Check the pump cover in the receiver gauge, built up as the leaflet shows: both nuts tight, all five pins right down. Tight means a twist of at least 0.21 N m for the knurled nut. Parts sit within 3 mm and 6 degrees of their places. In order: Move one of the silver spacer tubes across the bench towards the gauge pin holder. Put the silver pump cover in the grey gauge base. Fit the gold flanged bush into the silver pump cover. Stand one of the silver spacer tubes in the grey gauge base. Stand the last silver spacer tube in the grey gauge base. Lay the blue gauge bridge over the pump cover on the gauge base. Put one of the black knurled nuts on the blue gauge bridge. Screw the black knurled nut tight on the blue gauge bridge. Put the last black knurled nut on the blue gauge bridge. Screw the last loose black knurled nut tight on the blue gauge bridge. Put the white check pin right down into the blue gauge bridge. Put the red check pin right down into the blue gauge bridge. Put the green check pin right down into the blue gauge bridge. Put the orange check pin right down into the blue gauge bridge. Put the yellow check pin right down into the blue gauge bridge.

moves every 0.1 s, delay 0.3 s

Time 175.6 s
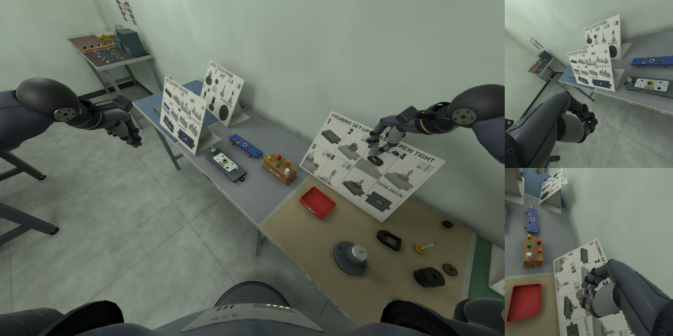C550 R592590348500600500494500600013t516532625i525560625m506560626r490543556l478542551e635566259 L409588349500600500518500402000t515455623i524450625m506449625r490457556l478458551e364549260 E500550

R446498516500496500500
R446499516500496500500
R446500516500495500500
R447501516501496500500
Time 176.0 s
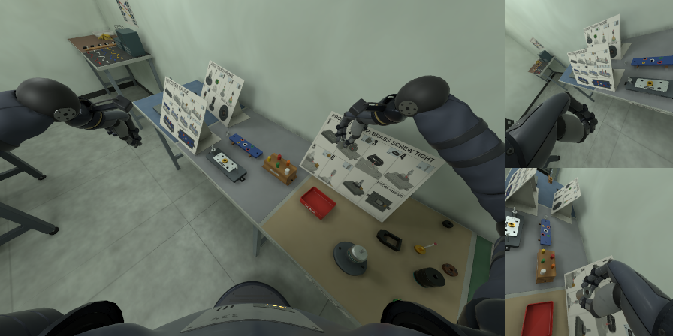C550 R569589355500600500487500599013t516532625i525560625m506559626r490543556l478542551e624576279 L409588349500600500518500402000t515455623i524450625m506449625r490457556l478458551e364549260 E500550

R448502516501496501500
R449503517500496501500
R449505517500496500500
R449507516501496500500t501518494i497491497
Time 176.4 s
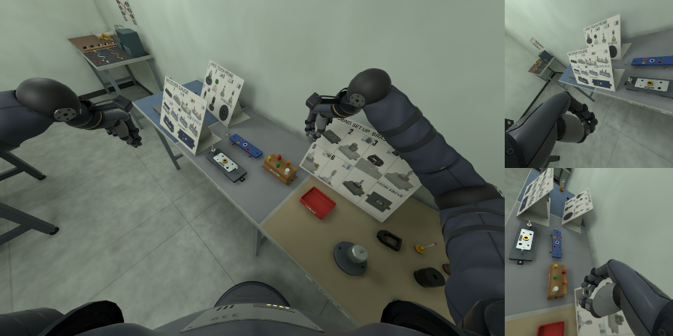C550 R546589362500600500481500598013t516532625i525560625m506559626r490543556l478542551e608579296 L409588349500600500518500402000t515455623i524450625m506449625r490457556l478458551e365549260 E500550

R448509516501496500500e463498519
R449512516501495500500
R451516516501495500500
R452521516500495501500
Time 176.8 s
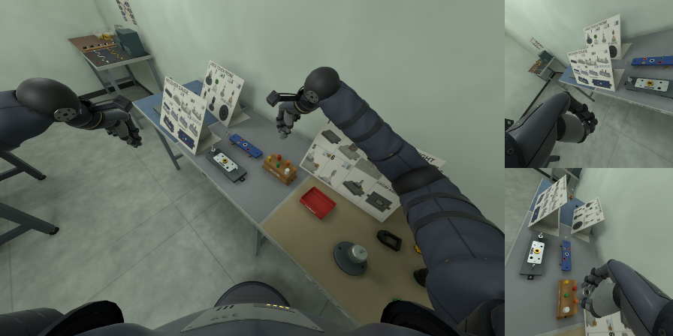C550 R524592369500600500475500597013t516532625i524560625m506559626r490543556l478542551e591580307 L409588349500600500518500402000t515455623i524450625m506449625r490457556l478458551e365549260 E500550

R454525515500494501500
R457531514501493500500
R462538512501493500500
R468544510501493501500
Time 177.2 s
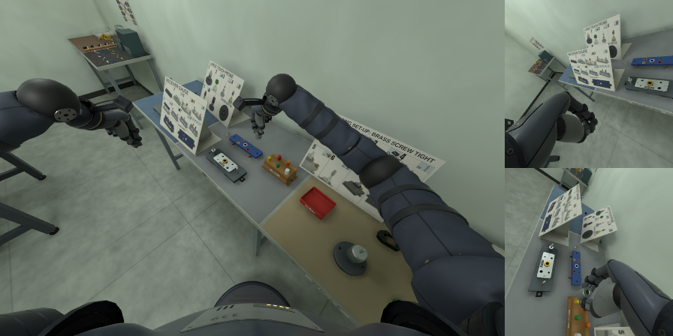C550 R502599376500600500468500595013t516532625i523560625m506559626r490543556l478542551e574580314 L409588349500600500518500402000t515455623i524450625m506449625r490457556l478458551e365549260 E500550

R478548508501493501500
R486550505500494501500
R493548503500495501500e492516493
R497544501501497501500e496514494
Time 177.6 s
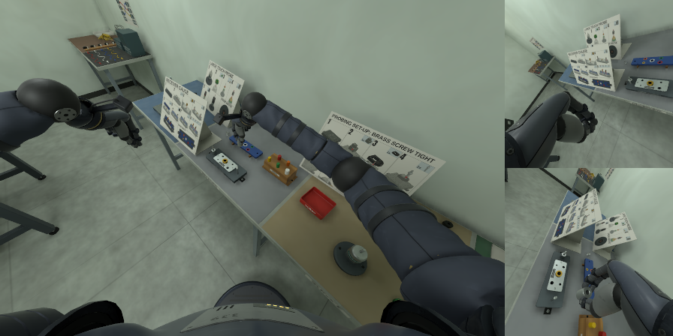C550 R485614382500600500458500591013t516532625i523560625m506559626r490543556l478542551e560584314 L409588349500600500518500402000t515455623i524450625m506449625r490457556l478458551e365549260 E500550

R500534500
R501523499
R501512499500499500500
hold
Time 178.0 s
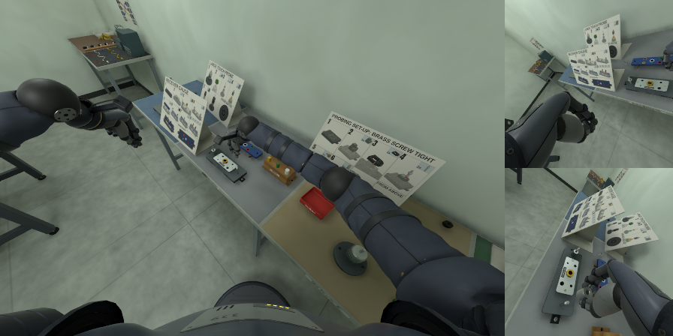C550 R481634383500600500452500588013t516532625i523560625m506559626r490543556l478542551e555590311 L409588349500600500518500402000t515455623i524450625m506449625r490457556l478458551e365549260 E500550

R500500500500500500500
hold
hold
hold
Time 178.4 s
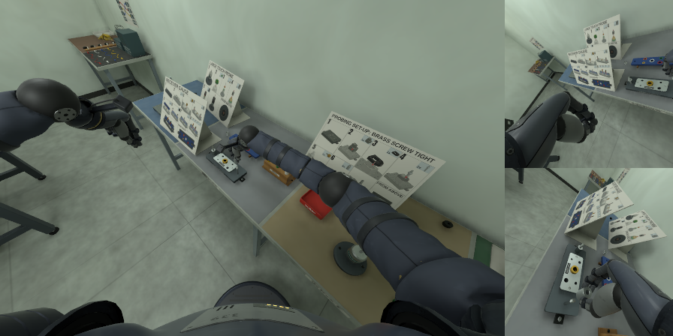C550 R481641383499600500451500587013t516532625i523560625m506559626r490543556l478542551e555593310 L409588349500600500518500402000t515455623i524450625m506449625r490457556l478458551e365549260 E500550

R501500494
R502501490
R502502492
R501500497
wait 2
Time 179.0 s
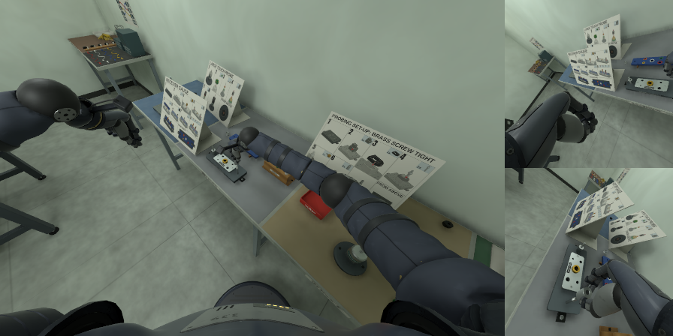C550 R481641381499600500451500587013t516532625i523560625m506559626r490543556l478542551e556594309 L409588349501600500518500402000t515455623i524450625m506449625r490457556l478458551e365549260 E500550

hold
hold
hold
R500501500t500518494i499491497m500491497
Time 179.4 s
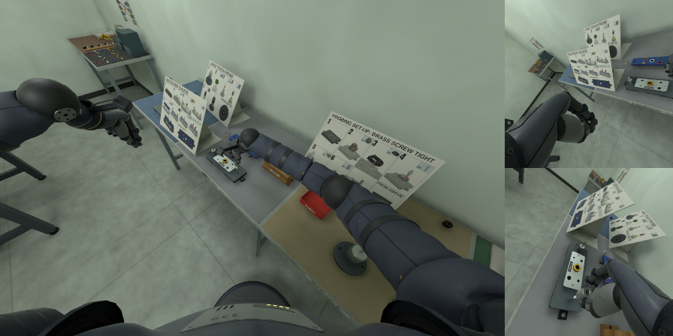C550 R481641380499600500451500587013t516532625i523560625m506559626r490543556l478542551e557594309 L409588349501600500518500402000t515455623i524450625m506449625r490457556l478458551e365549260 E500550

R500504500
R500505500
R501505500
R501503500
R500502500
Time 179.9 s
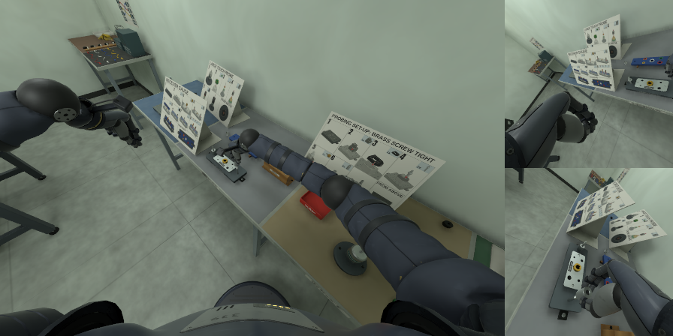C550 R481642380499600500451500587013t515532625i524560625m507560627r490543556l478542551e556594309 L409588349500600500518500402000t515455623i524450625m506449625r490457556l478458551e365549260 E500550

R500502499m499490495
R500503499
R501503499
R500503499
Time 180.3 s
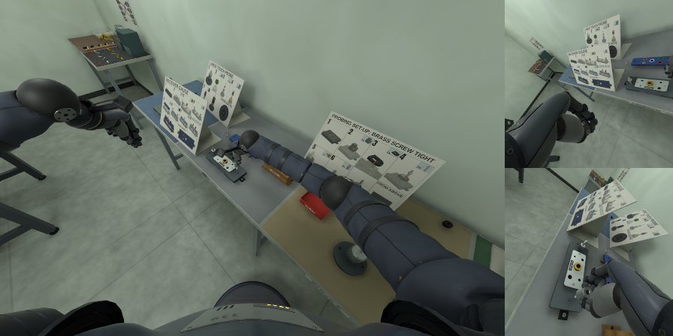C550 R481643381499600500451500587013t515532625i524560625m507560627r490543556l478542551e556595309 L409588349500600500518500402000t515455623i524450625m506449625r490457556l478458551e365549260 E500550

R500503500
R500502500
hold
R500500499
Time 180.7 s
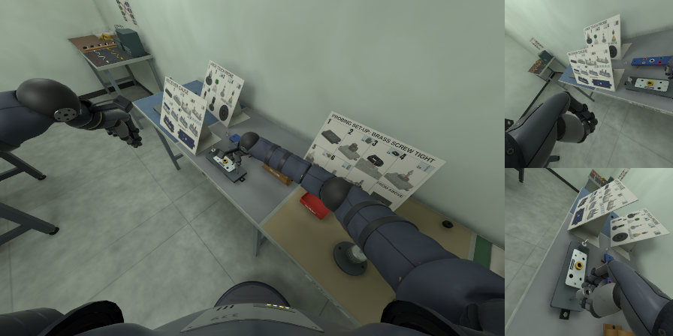C550 R481645380499600500451500587013t515532625i524560625m507560626r490543556l478542551e556596308 L409588349500600500518500402000t515455623i524450625m506449625r490457556l478458551e365549260 E500550

hold
hold
R501507500
R500515500
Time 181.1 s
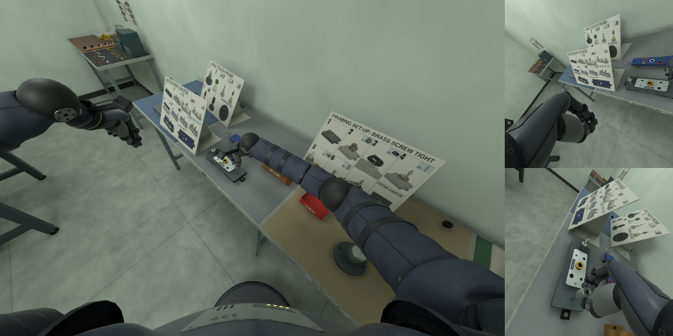C550 R481646380499600500451500587013t515532625i524560625m507560626r490543556l478542551e556596308 L409588349500600500518500402000t515455623i524450625m506449625r490457556l478458551e365549260 E500550

R500518500
R500517500
R500517500
R500516499
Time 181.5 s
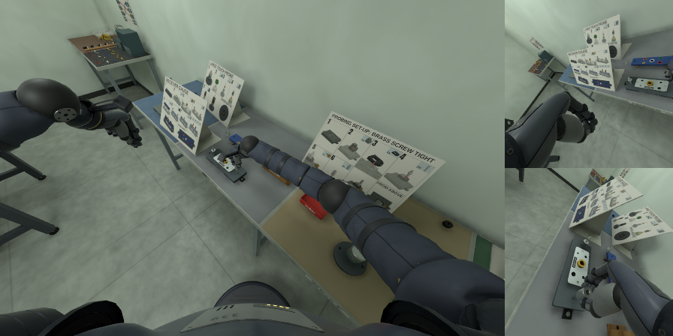C550 R481650380499600500451500587013t515532625i524560625m507560626r490543556l478542551e555597307 L409588349500600500518500402000t515455623i524450625m506449625r490457556l478458551e365549260 E500550

R500513499
R500510500
R500506500
hold
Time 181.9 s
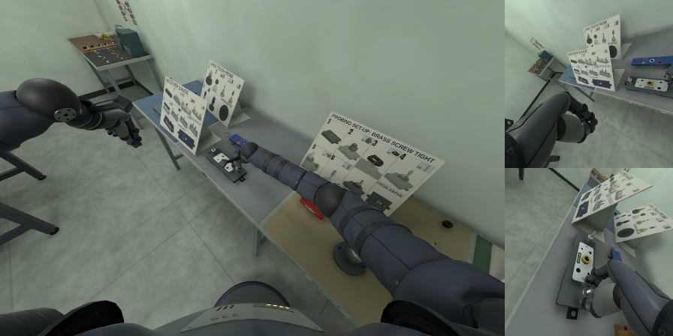C550 R481657380499600500451500587013t515532625i524560625m507560626r490543556l478542551e553599306 L409588349500600500518500402000t515455623i524450625m506449625r490457556l478458551e365549260 E500550

hold
hold
Rt501510497i499496498m500495498
Rt500501500i500500501m500500501
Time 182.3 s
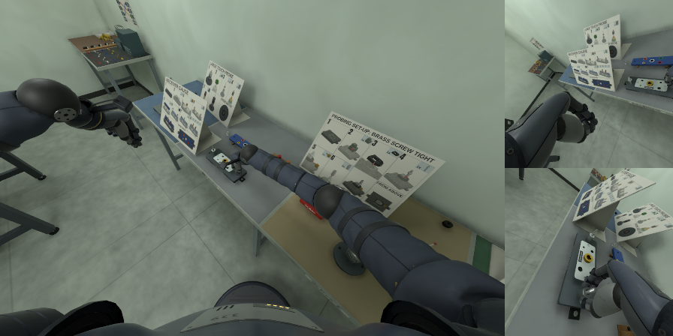C550 R481659380499600500451499587013t515532625i524560625m507559626r490543556l478542551e552600305 L409588349500600501518500402000t515455623i524450625m506449625r490457556l478458551e365549260 E500550

Rt500499500i500502500m500502500
Rt500497500i500503500m500503500
Rt500497499i500503499m500504499
Rt500493500i500507500m500509500r500499502l500499501
Rt500496500m500507500r500496503l501498505
Rm500504499r500499505l500499504
Rm500500499r500499504l501498504
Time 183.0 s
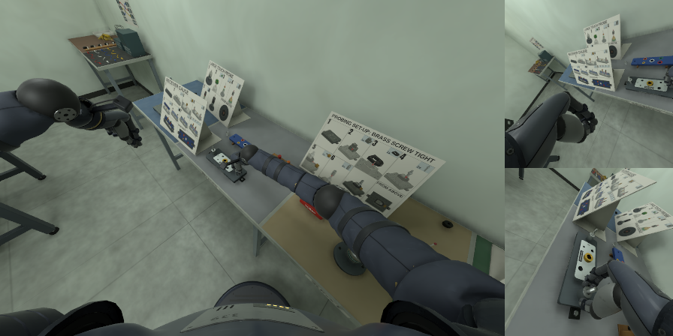C550 R481659380499600500451500587020t515528625i524563625m507563626r490543556l478542551e552600305 L409588349500600500518500402000t515455623i524450625m506449625r490457556l478458551e365549260 E500550

Rr500501505l500499504
R500490500l501499504 L494500505500501500500t502488495i498507497m500505497r500500501
R501472500t500501500r500501503 L484501514500503500500t501496498i499501499m500500499r500500503l501502502
R501456500500501500500r500500502e512486509 L473503523500505500500t500508500i500492500m500493500r500502508l501502505
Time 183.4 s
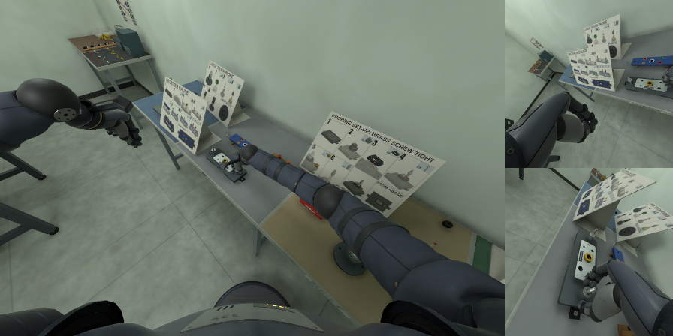C550 R481659380499600500451500587030t515524625i524569626m507569625r490541560l478540555e552600305 L409588349500600500518500402000t515455623i524450625m506449625r490457556l478458551e365549260 E500550

R500448500500503500500e510482511 L464505528500507500500t500514501i500488501m500488501r500501506l501502508
R502445500500506500500r500499501e508481511 L460508530500508500500t500511501i501491500m500492501r500501503l500501506
R506444499499508500500r500499501e508481511 L462511531501509500500t500515501i500487500m500488501r500500502
R512445497499508500500e510481510 L465515531501510500500t500507501i500494500m500494500r500500502
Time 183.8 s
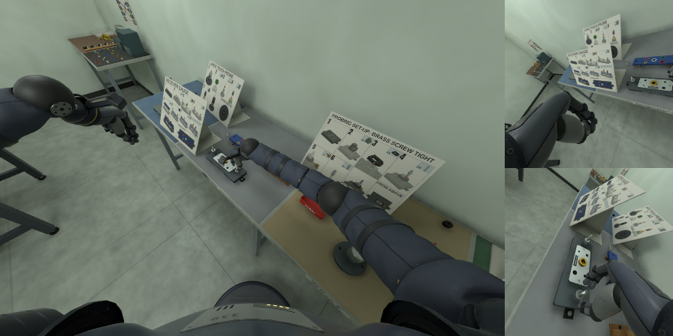C550 R481649380499600500452499588029t515525625i524569626m507569625r490541565l479539559e555597307 L403589354501600500514500401000t515457623i524448625m506447624r490458559l479460553e365550260 E500550

R517447495499509500500e513482508 L465521530500511501500t500513500i499487500m500487500l500500501
R523450493500509499500 L468528527500511501500t500505500i500495500m500495500r500500502
R530453492499509499500 L472537523501512500500t500511500i500489500m500489500
R536457490499509500500 L478541517501511500500t500504500i500497500m500497500r500501501
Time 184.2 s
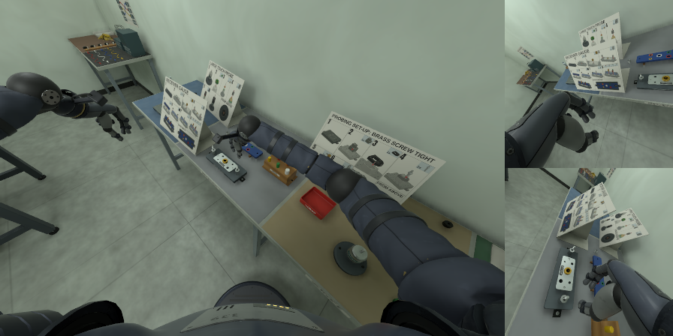C550 R484625380499600500461499592029t515525625i524569626m507569625r490540566l479539559e560589312 L387593367501600500500500400024t515473624i524433625m506433625r490459564l479461559e367551265 E500550

R540463487499509500500 L485541511501510501500t500511500i500490500m500490500
R545469486499509499500 L493535506501509501500t500505500i500496500m500496500
R550474486499509499500 L498527503501506500500t500512500i500488500m500488500
R553479486499508500500e539493490 L500518500500503500500t500513500i500486500m500486500
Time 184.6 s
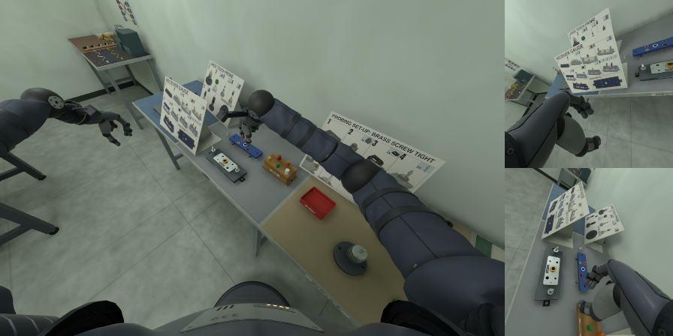C550 R496605376499600500474499596029t515525625i524569626m507569625r490540566l479539559e569583313 L374608377501600499484500401044t515483624i524423625m506423625r490459566l479461560e371556274 E500550

R554485486499508500500 L500508500
R554489485499507500500
R555492485499507499500
R557494485499507499500
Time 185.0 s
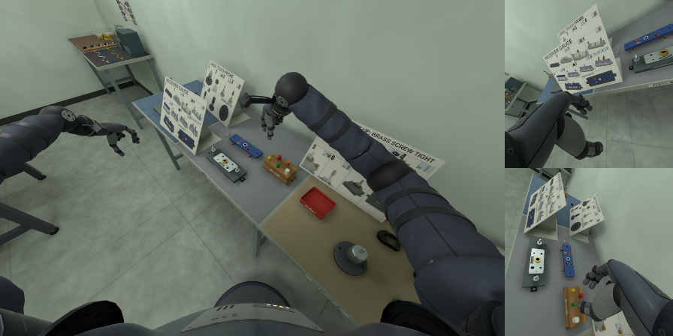C550 R519592370499600500488500599029t515525625i524569626m507569625r490540566l479539559e588580309 L372621378500600500474500403073t515497625i524408626m506409626r490460566l479461560e373561278 E500550

R557496485499506500500
R556497485500506500500
R556497485500506500500e538493467
R555498484499506499500
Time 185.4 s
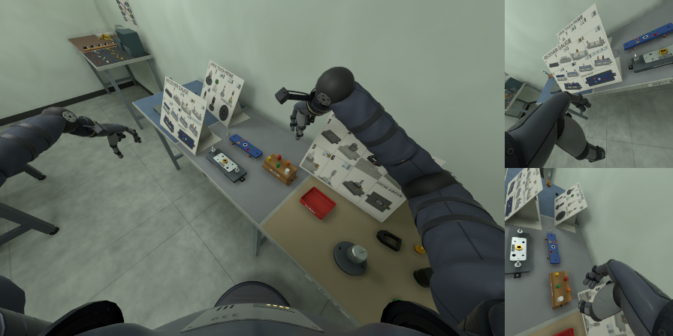C550 R539589364500600500497500600029t515525625i524569626m507569625r490540566l479539559e600580302 L372620379500600500474500403080t515501624i524405625m506405625r490460566l479461560e373561278 E500550

R554499483499506499500
R551499483500506500500
R549499485500506500500
R542499488499505500500
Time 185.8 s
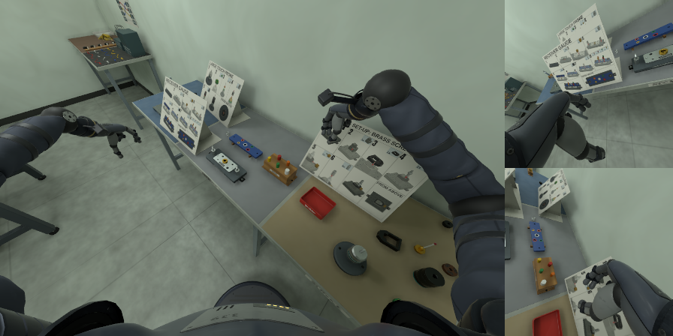C550 R563588358500600500506500600029t515525625i524569626m507569625r490540566l479539559e617578288 L372620379500600500474500403080t515501624i524405625m506405625r490460566l479461560e373561278 E500550

R532500491499504500500
R519500495500503500500
R508500498 L500501500
hold
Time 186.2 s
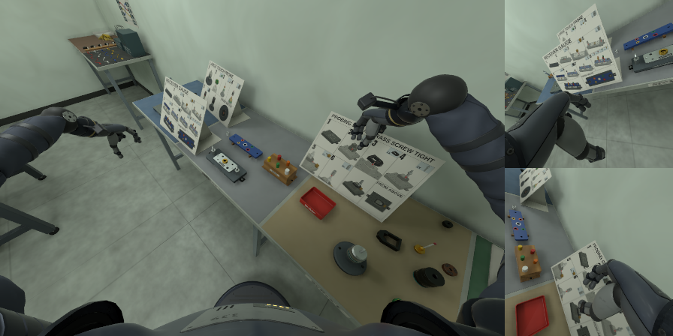C550 R584588352500600500514500599029t515525625i524569626m507569625r490540566l479539559e628574272 L372620379500600500474500403080t515501624i524405625m506405625r490460566l479461560e373561279 E500550

hold
hold
hold
L500499500
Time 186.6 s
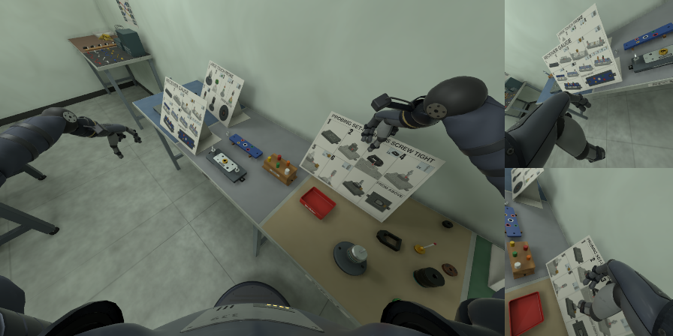C550 R589588350500600500517500599029t515525625i524569626m507569625r490540566l479539559e631572268 L372621379500600500474500403080t515501624i524405625m506405625r490460566l479461560e373561278 E500550

L500498500
hold
hold
hold
B496500500
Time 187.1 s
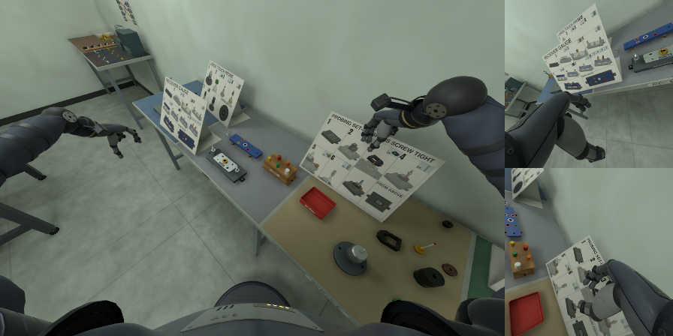C550 R589588350500600500517500599029t515525625i524569626m507569625r490540566l479539559e631572268 L372620379500600500474500403080t515501624i524405625m506405625r490460566l479461560e373561278 E500550

B486500500
B476500500
B475500500
B484500500
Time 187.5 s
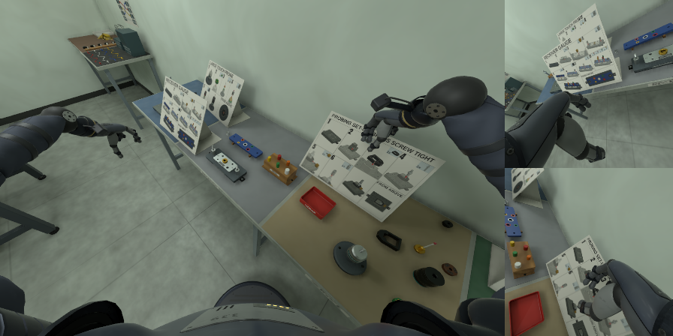C550 R589588350500600500517501599029t515525625i524569626m507569625r490540566l479539559e631572267 L372621378500600499474500403080t515501624i524405625m506405625r490460566l479461560e373561278 E500550

B495500494
R500504508 B500500483
B501500467
R502501502 L503501503 B501500454
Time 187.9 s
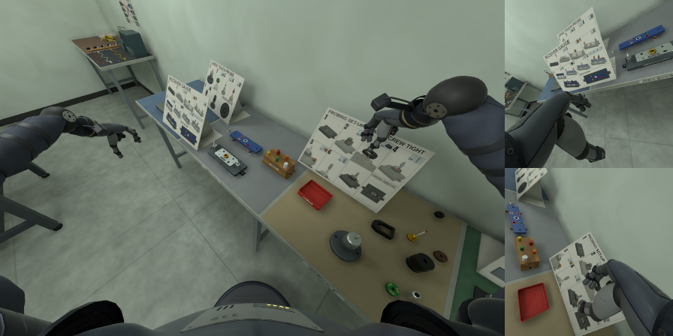C549 R589587351500600501517499599029t515525625i524569626m507569625r490540566l479539559e631573271 L372619380500600501474501403080t515501624i524405625m506405625r490460566l479461560e373561281 E500550

R504498494 L504496497 B500500442
L503495496501501501500 B500500434
L502498499 B500500428
B500500426
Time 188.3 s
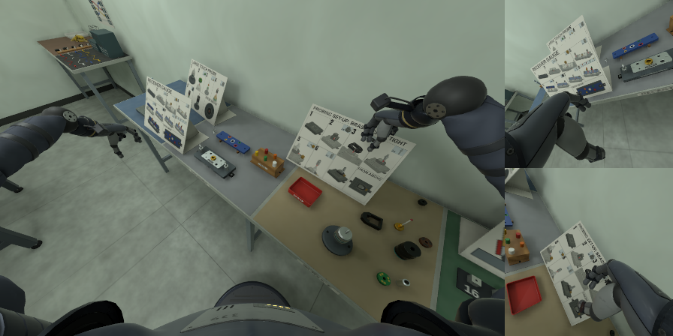C550 R589588350500600499517501599029t515525625i524569626m507569625r490540566l479539559e630572270 L373621379501600499474500403080t515501624i524405625m506405625r490460566l479461560e372561275 E500550

L500503503 B500500427
B500500431
B500500438
L500498498 B500500448
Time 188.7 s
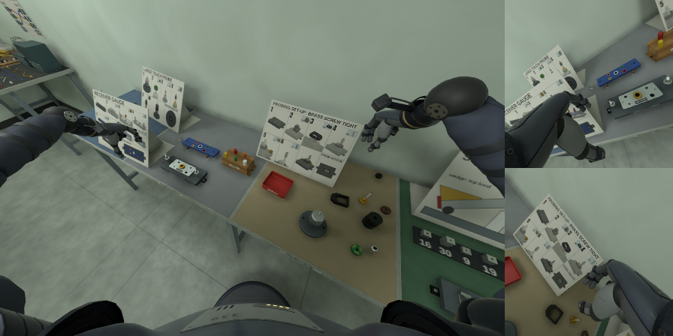C550 R590588350500600500517500599029t515525625i524569626m507569625r490540566l479539559e630572271 L373620379500600500473500404080t515501624i524405625m506405625r490460566l479461560e372561275 E500550

L498500499 B500500460
L497501499 B500500474
R497499501 L497501499 B501500488
R497499501 L497500498 B508500498
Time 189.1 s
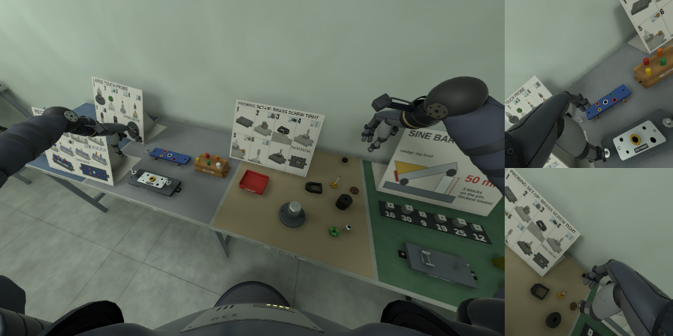C550 R589588350500600500517500599029t515525625i524569626m507569625r490540566l479539559e630572270 L373620379500600500473500404080t515501624i524405625m506405625r490460566l479461560e372561277 E500550

L498500499 B522500501
B538500501
B549500501
B552500501
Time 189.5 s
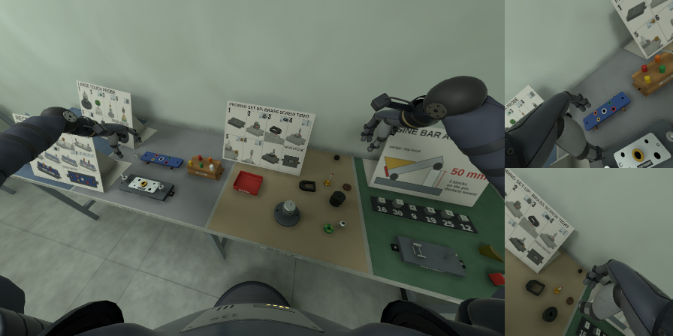C550 R589587351500600500517500599029t515525625i524569626m507569625r490540566l479539559e631572268 L372620379500600501473501404080t515501624i524405625m506405625r490460566l479461560e373561279 E500550

B548500501
B537500501
B521500501
hold
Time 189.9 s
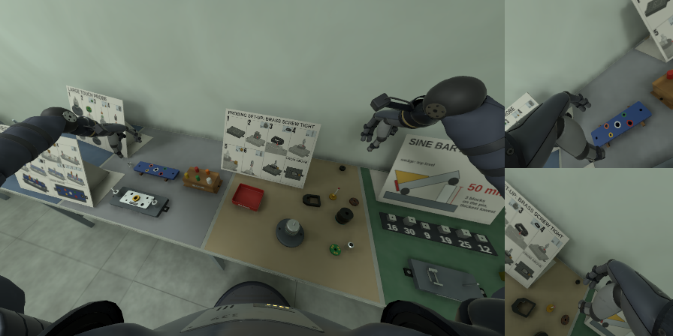C550 R589588350500600499517501599029t515525625i524569626m507569625r490540566l479539559e630572266 L372621378500600500473500404080t515501624i524405625m506405625r490460566l479461560e373561276 E500550

hold
hold
L500500500500499500500
hold
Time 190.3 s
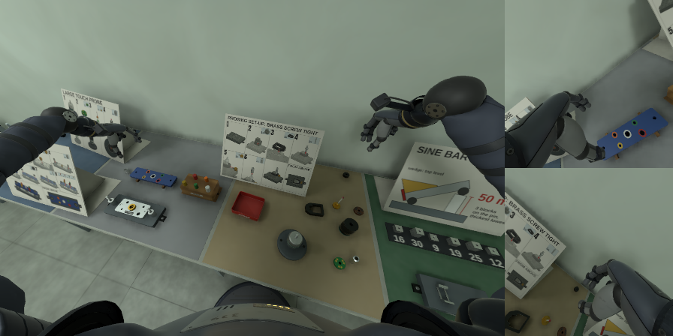C550 R589588350500600499517501599029t515525625i524569626m507569625r490540566l479539559e631572267 L372621378500600500473500404080t515501624i524405625m506405625r490460566l479461560e373561278 E500550

L500502503
hold
hold
hold
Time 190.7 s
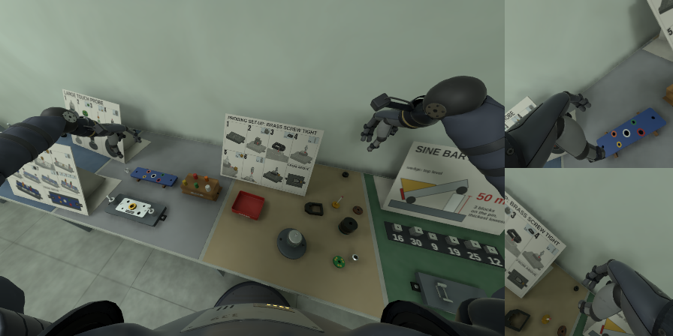C550 R589588350500600500517500599029t515525625i524569626m507569625r490540566l479539559e631572267 L372621378500600500474500403080t515501624i524405625m506405625r490460566l479461560e373561277 E500550

hold
L509513496
L517526491
L515540491
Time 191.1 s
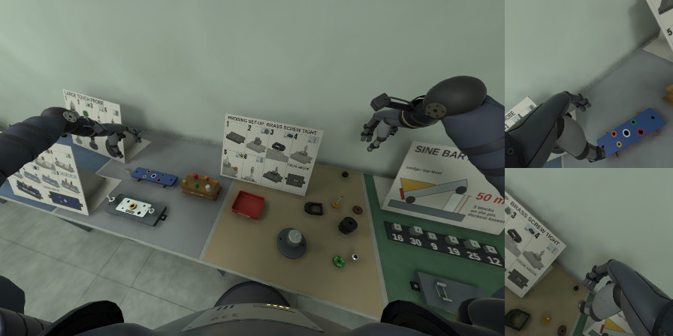C550 R589588350500600500517500599029t515525625i524569626m507569625r490540566l479539559e631572268 L372620379500600500474500403080t515501624i524405625m506405625r490460566l479461560e373561279 E500550

L510549495
L506554498
L504551500
L502541501e510517509
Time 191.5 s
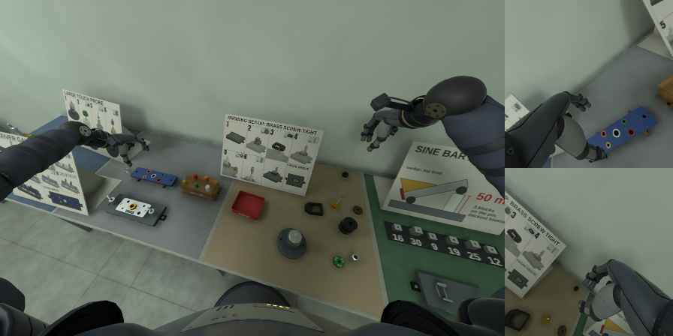C550 R589588350500600500517500599029t515525625i524569626m507569625r490540566l479539559e631572268 L377633376500600500474500403080t515501624i524405625m506405625r490460566l479461560e372564277 E500550

L500529500
L499514499
hold
hold
